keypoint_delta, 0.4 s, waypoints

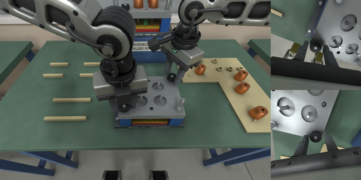R 126 305 301, 0 100 0, -49 0 87, 43. L -32 305 183, 0 100 0, 98 0 21, 43. Base. Head 0 52. Camera 420, 0 79 62, 100 0 0

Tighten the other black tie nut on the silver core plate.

R500499500484501537517501463 L500500500459501495540500504 B500500500 E500500
